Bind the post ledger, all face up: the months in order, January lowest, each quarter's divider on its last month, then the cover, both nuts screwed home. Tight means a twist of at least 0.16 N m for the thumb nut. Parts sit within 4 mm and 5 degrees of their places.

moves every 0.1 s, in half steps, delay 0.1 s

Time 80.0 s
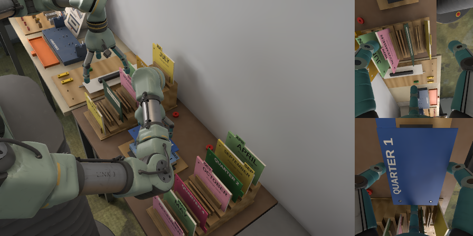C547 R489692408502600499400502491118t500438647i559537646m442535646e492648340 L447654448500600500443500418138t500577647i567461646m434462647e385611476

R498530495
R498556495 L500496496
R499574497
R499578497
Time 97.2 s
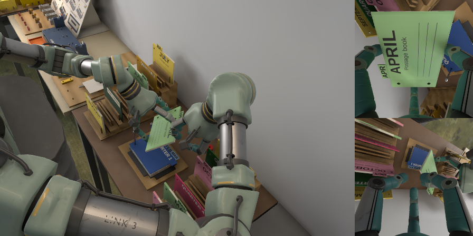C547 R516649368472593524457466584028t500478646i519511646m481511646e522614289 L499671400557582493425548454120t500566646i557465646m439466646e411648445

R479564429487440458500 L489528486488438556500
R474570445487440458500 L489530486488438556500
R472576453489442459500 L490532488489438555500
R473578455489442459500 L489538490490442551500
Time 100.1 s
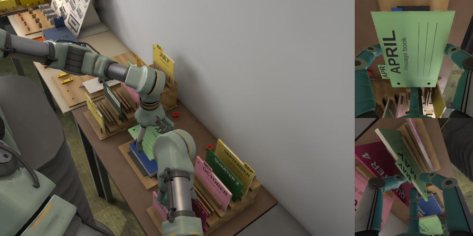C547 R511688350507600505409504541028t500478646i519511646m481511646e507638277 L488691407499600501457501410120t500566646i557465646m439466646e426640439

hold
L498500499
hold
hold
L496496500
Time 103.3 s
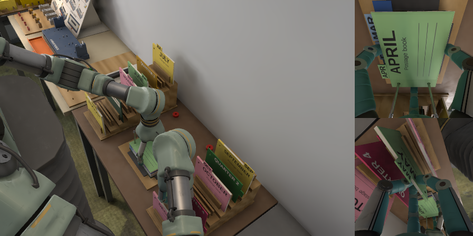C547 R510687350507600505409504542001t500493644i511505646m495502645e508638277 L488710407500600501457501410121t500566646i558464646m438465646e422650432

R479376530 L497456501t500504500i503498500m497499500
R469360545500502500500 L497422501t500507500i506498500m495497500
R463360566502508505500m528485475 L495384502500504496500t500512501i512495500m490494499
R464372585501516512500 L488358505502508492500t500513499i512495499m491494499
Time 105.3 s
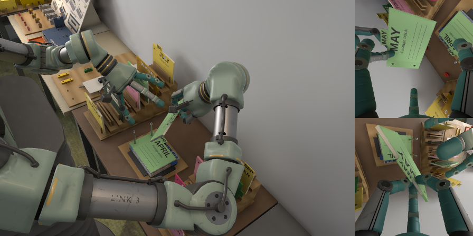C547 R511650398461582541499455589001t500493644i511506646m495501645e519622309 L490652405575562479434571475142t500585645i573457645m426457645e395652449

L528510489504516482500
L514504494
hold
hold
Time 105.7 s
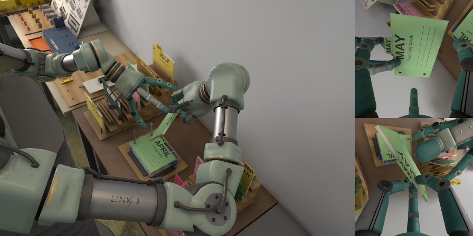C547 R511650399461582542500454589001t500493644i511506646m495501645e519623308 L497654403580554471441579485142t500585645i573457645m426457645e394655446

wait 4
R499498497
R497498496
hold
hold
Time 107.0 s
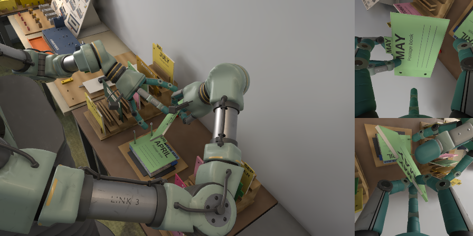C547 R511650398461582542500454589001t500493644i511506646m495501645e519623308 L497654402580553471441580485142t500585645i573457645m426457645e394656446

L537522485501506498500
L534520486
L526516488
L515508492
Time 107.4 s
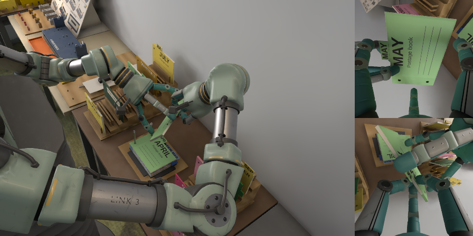C547 R511650398461582542500454589001t500493644i511506646m495501645e519623308 L502657401579553469441580487142t500585645i573457645m426457645e397657443

hold
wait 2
Lt500496501i497503501m504502501
Lt500497501
Lm504502501
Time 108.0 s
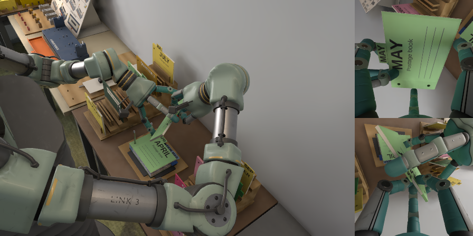C547 R511650398461582542500454589001t500493644i511506646m495501645e519623308 L504658400579553469442580487142t500584645i573457645m427458645e398657441

Lt500498500i497502500m504502500
Lm504502501
Lt500498500i497502500m504502500
Lt500497500i496502500
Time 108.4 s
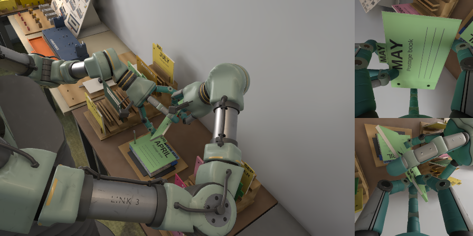C547 R511650398461582542500454589001t500493644i511506646m495501645e519623308 L504658400579553469442580487142t500580646i568461646m433461646e398657441

Lt500496501i495503501m502501500
Li494503501
Lt500496501i492505502m502501501
Lt500497500i491505502m502502501
Lm503502502
Lt500496500m504503502
Lt500495501i493505502
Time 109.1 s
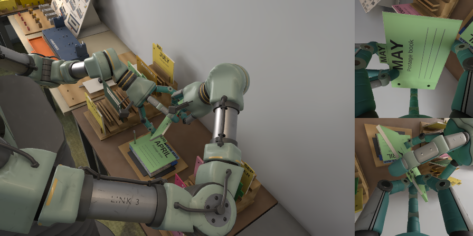C547 R511650398461582542500454589001t500493644i511506646m495501645e519623308 L504658400579553469442580487137t500579645i565462646m435463647e398657441

Rt500516490i476487483m522489483
Rt500506497i491495495m508496495 L497500501
R497498501t500499500i501500500m499500500
Rt500498500i502501500m498501500 L496500500
R495500502t500497500i502501500m498501500 L496500500
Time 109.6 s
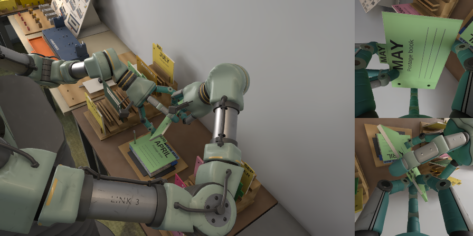C547 R511650398461582542500454589003t500491645i512506646m494502645e519623308 L504659400579553469442580487136t500578645i565462646m435463647e398657441

Rt500496499i503501499m497502499 L496502500
Rt500489501i507505500m489508501 L495502502
R500490496t500489501i506504500m487510501 L493506505499500502500
R506480487t500493502i503503501 L490512506498496504500
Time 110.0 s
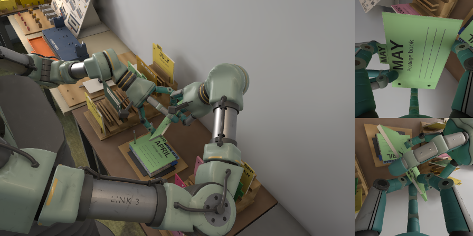C547 R511650398461582542500454589013t500485645i516508646m489504645e519623308 L504659400579553469442580487136t500579645i564462646m435464647e398658441

R514470471499494497500m496503501 L486520506496488512500
R519464453499484493500 L485526504495476520500
R522472428498468486500e511476470 L486528497492464534500
R521484408498454477500m501500500e511476461 L487528489489452544500
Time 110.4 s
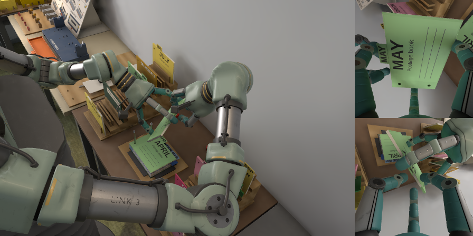C547 R513647396460582541497455589029t500478647i519511647m480511646e520620306 L502662401578556471439577483136t500579645i564462646m435464647e397659441

R518500393498442472500m501500500 L489528486486444551500
R515508385498434468500 L492528485487440554500
R514514382496428467500 L493528487487440554500
R512514385496426467500 L493528487488440556500
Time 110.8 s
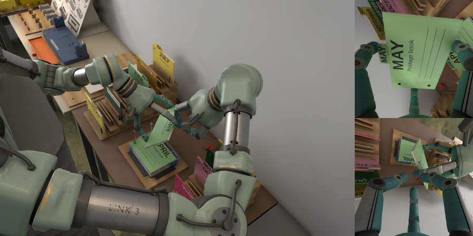C547 R516646381462588530469457585028t500478647i519511647m481511647e522617298 L501668400568572486429559461136t500579645i564462646m435464647e405660434

R510516395496426467500 L492530489488438556500
R506514407496428467500 L492528489488438556500
R503514421495428466500e495500464 L492530489488438556500
R502512429495428466500e494504472 L492530489486440555500e577452476
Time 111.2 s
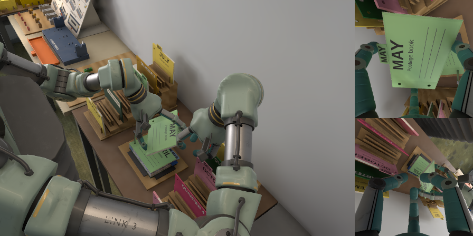C547 R519649364470594516432467566028t500478647i519511647m481511647e522615289 L499673398546589499432535436136t500579645i564462646m435464647e418657426

R501512436495428464500e494506472 L494536490487442554500e572436502
R500512437497428465500e493498465 L492542494489444550500e564430520
R501512440496430467500e493498461 L491552500489450544500e549446513
R499512444497434470500 L491558504491458536500
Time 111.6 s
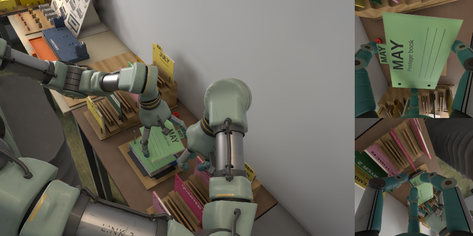C547 R520651354482598506410481540028t500478647i519511647m481511647e521615284 L498679397522597502445514418136t500579645i564462646m435464647e429649424

R499508453497446474500 L493554505493470528500
R498506463498458481500 L494544504496480518500
R497502479497474487500 L495526502497488510500
R496500489
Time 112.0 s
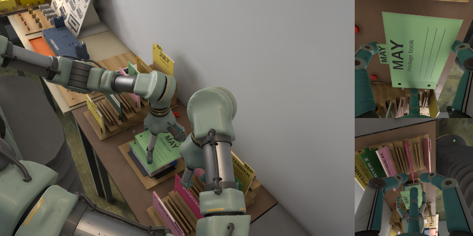C547 R520653345496600501400496508028t500478647i519511647m481511647e519615277 L497687397502600501463502407136t500579645i564462646m435464647e433645424

hold
hold
hold
hold
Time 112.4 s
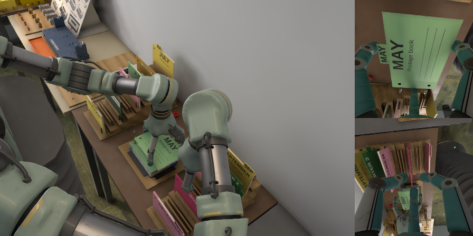C547 R521654343500600500400500500028t500478647i519511647m481511647e519616277 L497690397499600500466500406136t500579645i564462646m435464647e433646423

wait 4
Rt500492500i507504500m493504500 L489496513
Rt500483500i514508500m486508500 L481496524
Rt500476500i521512500m480512500 L469496540
R495496502t500474500i524513500m477513500 L463498548502502501500
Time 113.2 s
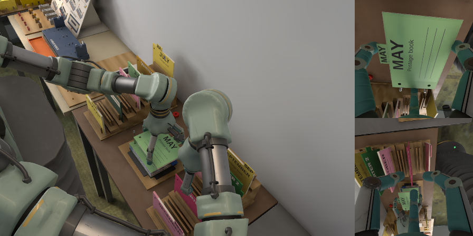C547 R521654343500600500400500500048t500467647i527516647m473516647e519616277 L496690399499600500466500406136t500579645i564462646m435464647e432646424

Rt500474500i525514500m476514500 L464498545
Rt500475500i525514500m475514500 L470498539
Rt500476499i521512499m478512499 L480498526e485506513
Rt500485499m486508499 L488500514
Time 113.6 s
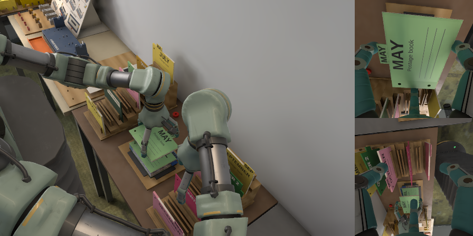C547 R520654343500600500400500500115t500434647i557533648m444533648e519616277 L491690406499600501466500406136t500579645i564462646m435464647e428646430

L492500507
L495502502
L495502502
L497504501
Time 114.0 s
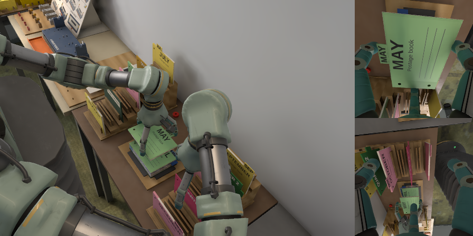C547 R520654343500600500400500500137t500423647i566538647m434538647e519616277 L490691407499600501465501406136t500579645i564462646m435464647e426647431

L497504501
L497504501
hold
hold
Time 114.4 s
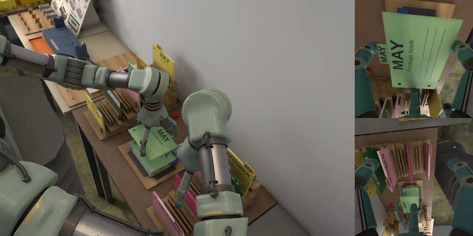C547 R520654343500600500400500500137t500423646i566538647m434538647e519616277 L490692407499600501466500406136t500579645i564462646m435464647e426648430

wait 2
L496510500
L496526500
L496552498
L498570499
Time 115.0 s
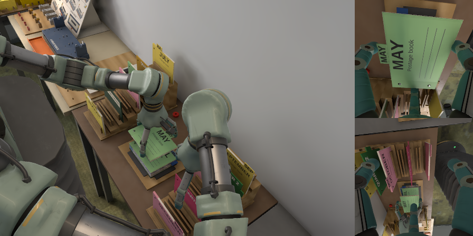C547 R520654343500600500400500500137t500423646i566538647m434538647e519616277 L490693407499600501466501406136t500579645i564462646m435464647e425649430

L496574498
L497564501
L496544500
L497526501
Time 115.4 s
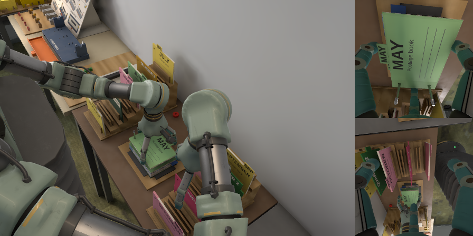C547 R520654343500600500400500500137t500423646i566538647m434538647e519616277 L490704407498600501466500406136t500579645i564462646m435464647e423653425

L496512500
L497504501
hold
hold
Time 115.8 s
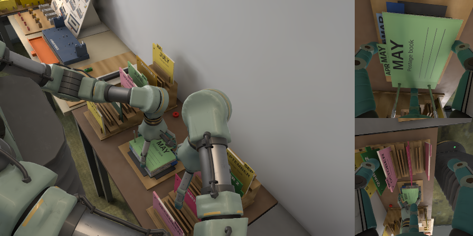C547 R520654343500600500400500500137t500423646i566538647m434538647e519616277 L490708407499600501465500406136t500579645i564462646m435464647e422655424

hold
L497496501t500496501i495504502m501499500
L497494501t500499501i498501501m500499500
L497492501t500501500i501500500m499500500
L497488501t500502500i502499500m498499500
L497472501t500503500i503499500m497499500
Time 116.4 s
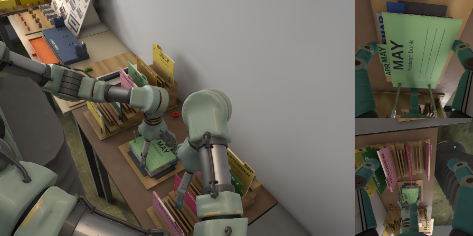C547 R520654343500600500400500500137t500423646i566538647m434538647e519616277 L490708407499600501465500406139t500580645i565461646m433463647e422655424

L496448498t500504500i504498500m496498500
L496410498t500507499i508496498m493496498
L496380498t500504499m495496498
L497378501i504498499e533426559
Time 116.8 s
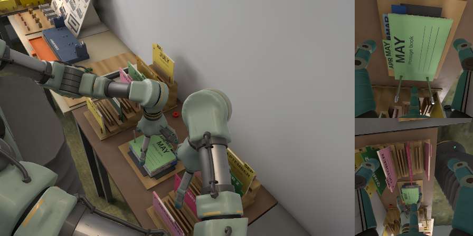C547 R520654343500600500400500500137t500423646i566538647m434538647e519616277 L490702407499600501466501406142t500585644i570458646m429460646e423653426

L497398501i502500500e532420561
L495434502e524438546
L496464500i500501500e514464525
Lt500499501
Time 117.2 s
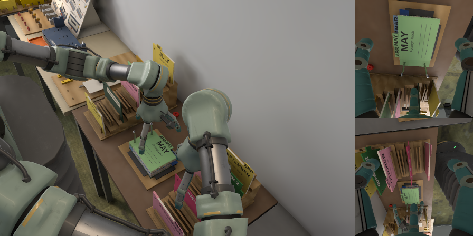C547 R520654343500600500400500500137t500423646i566538647m434538647e519615277 L490685407499600501465501406142t500587644i575457644m426458645e428642435

hold
hold
hold
L494486508500502500500t500491502i493504502m509505502
L491472522501506498500t500487502i490506502m512507502e497474528
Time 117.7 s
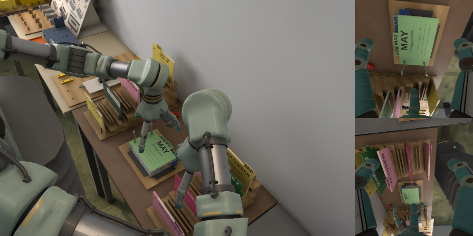C547 R520654343500600500400500500137t500423646i566538647m434538647e519616277 L490685407499600501466501406142t500586645i574457644m426458645e428640436

L483448543501514498500i492505502m509505501e494450553
L478428563502520496500t500494501i489506501m510505500
L472412578501524498500t500493500i489506500m510505500
L469404585501526498500t500493500i490506500m510505500e473412585
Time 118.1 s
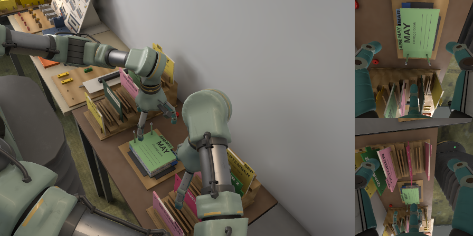C547 R520654343500600500400500500137t500423646i566538647m434538647e519615277 L488678413500600502459502409126t500572647i562465647m440465647e427635443

L467404593503528499500t500493500i490506500m510506500
L465410601504530497500t500494500i490506500m509506500
L461424610504530497500t500493500i490506500m510506500
L459438618504532497500t500492500i490506500m510506500e439470555
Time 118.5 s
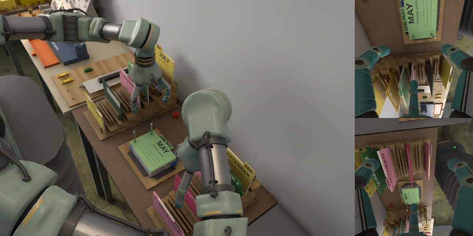C547 R520654343500600500400500500137t500423646i566538647m434538647e519616276 L484664427502600503446503416101t500563647i549472647m452472647e423622455

L456448625504532497500t500492500i490506500m510506500e437484547
L457456628504534497500t500491500i490506500m510506500e436494540
L456464630504534497500t500491500i489506500m511506500e437500533
L456472630504532497500t500491500i489506500m511506500e437496531
